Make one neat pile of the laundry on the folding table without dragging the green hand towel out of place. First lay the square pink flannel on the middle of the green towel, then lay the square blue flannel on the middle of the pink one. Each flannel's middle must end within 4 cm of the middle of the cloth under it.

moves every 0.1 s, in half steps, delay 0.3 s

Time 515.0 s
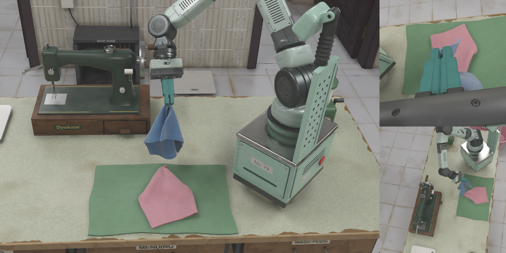C538 R493713548513567427402500483004e552628605

hold
hold
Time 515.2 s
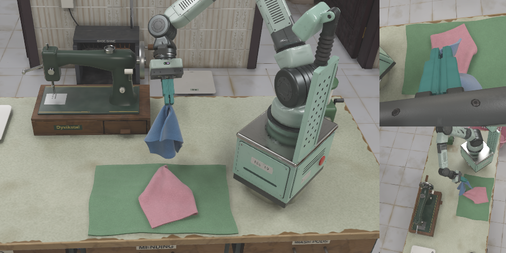C538 R493713548513567427402500483004e552628605

hold
hold
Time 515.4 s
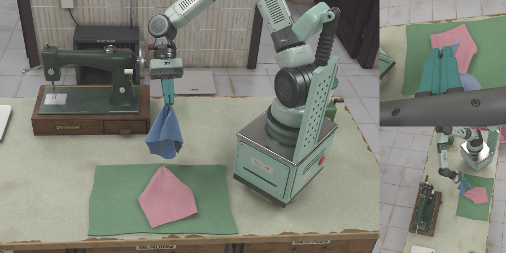C538 R493713548513567427402500483004e552628605

hold
hold
